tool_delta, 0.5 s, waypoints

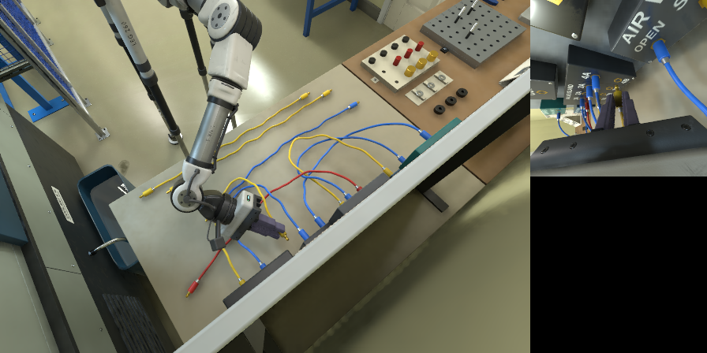R 24 657 169, 86 45 -24, -51 77 -39, 14. Base. Camera 769, -1 90 43, 100 1 0

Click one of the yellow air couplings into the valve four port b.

R488499543500500500487 B500500500
